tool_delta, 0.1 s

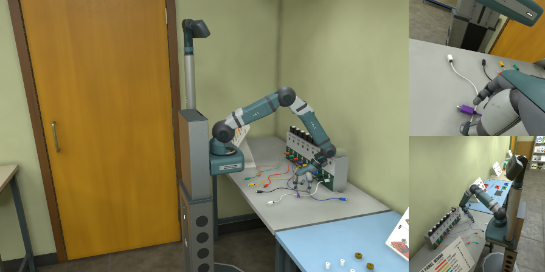R 475 771 1511, -8 96 -27, -92 4 40, 22, tips 15 21 125, 15 73 126, 6 44 74. Base. Camera 812, -1 30 95, 100 3 0

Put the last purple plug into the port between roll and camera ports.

R500502502500500500499t500501500i500498500m500500500
